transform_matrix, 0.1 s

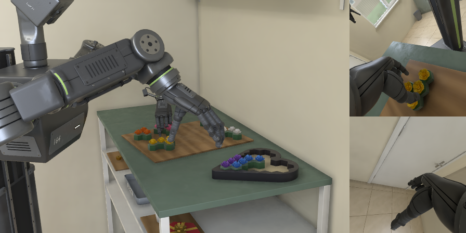R 524 -218 309, 0 0 -100, 100 0 0, 81, tips 13 -10 103, 18 89 104, 3 89 105, -11 90 102, -24 88 86. L 238 501 76, 0 0 -100, -19 98 0, 31, tips 13 -9 104, 13 -69 105, 5 -37 62, -9 -34 56, -18 -33 50. Base. Camera 699 -1039 603, -24 93 -28, 97 24 -4
right matrix: -0.001 1.000 -0.002 0.524 1.000 0.001 -0.001 -0.218 -0.001 -0.002 -1.000 0.309; gripper: 0.081; thumb: 0.013 -0.010 0.103; index: 0.018 0.089 0.104; middle: 0.003 0.089 0.105; ring: -0.011 0.090 0.102; little: -0.024 0.088 0.086
left matrix: -0.983 -0.186 0.002 0.238 -0.186 0.983 0.003 0.501 -0.002 0.003 -1.000 0.076; gripper: 0.031; thumb: 0.013 -0.009 0.104; index: 0.013 -0.069 0.105; middle: 0.005 -0.037 0.062; ring: -0.009 -0.034 0.056; little: -0.018 -0.033 0.050
base: 0.000 0.000 0.000

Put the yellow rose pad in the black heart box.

right matrix: -0.001 1.000 -0.001 0.524 1.000 0.001 0.000 -0.218 0.000 -0.001 -1.000 0.308
left matrix: -0.983 -0.184 -0.001 0.238 -0.184 0.983 0.006 0.502 0.000 0.006 -1.000 0.076; index: 0.013 -0.070 0.105; ring: -0.008 -0.034 0.055
